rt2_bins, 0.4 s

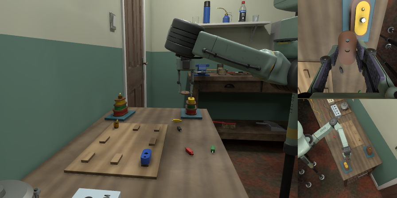R 497 -342 940, 0 0 -100, -99 14 0, 37. Base. Camera 685 650 1098, -2 -98 -20, -100 2 -1

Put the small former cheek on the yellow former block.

0 101 92 127 129 128 125 195 128 128 128
